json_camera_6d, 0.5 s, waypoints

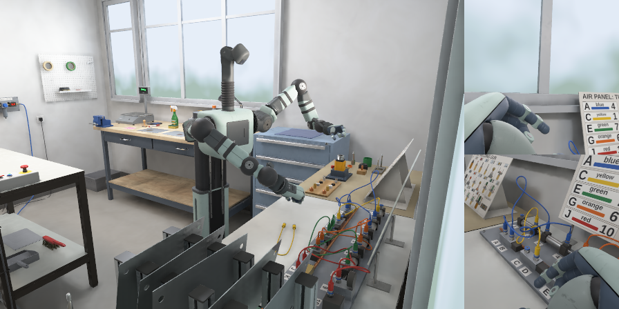R 241 173 1247, 13 59 80, 98 3 -18, 17, tips 13 19 105, 13 60 105, 5 37 63, -8 33 56. L 525 -88 1585, -20 62 -76, -80 34 49, 16, tips 13 -19 104, 13 -59 105, 6 -37 62, -8 -34 55. Base. Camera 632, -1 -97 -25
{"right": {"position": [0.241, 0.173, 1.247], "rotation": [0.131, -0.809, 0.573, 0.983, 0.033, -0.179], "gripper": 0.017, "thumb": [0.013, 0.019, 0.105], "index": [0.013, 0.060, 0.105], "middle": [0.005, 0.037, 0.063], "ring": [-0.008, 0.033, 0.056]}, "left": {"position": [0.525, -0.088, 1.585], "rotation": [-0.563, -0.706, -0.430, -0.803, 0.344, 0.487], "gripper": 0.016, "thumb": [0.013, -0.019, 0.104], "index": [0.013, -0.059, 0.105], "middle": [0.006, -0.037, 0.062], "ring": [-0.008, -0.034, 0.055]}, "base": [0.000, 0.000, 0.000]}

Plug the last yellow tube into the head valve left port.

{"right": {"position": [0.242, 0.277, 1.274], "rotation": [0.138, -0.809, 0.571, 0.982, 0.036, -0.186], "gripper": 0.017, "thumb": [0.013, 0.018, 0.105], "index": [0.013, 0.060, 0.105], "middle": [0.005, 0.037, 0.063], "ring": [-0.008, 0.034, 0.055]}, "left": {"position": [0.525, -0.089, 1.585], "rotation": [-0.563, -0.706, -0.430, -0.803, 0.344, 0.487], "gripper": 0.017, "thumb": [0.013, -0.020, 0.105], "index": [0.013, -0.059, 0.105], "middle": [0.006, -0.037, 0.062], "ring": [-0.008, -0.034, 0.055]}, "base": [0.000, 0.000, 0.000]}
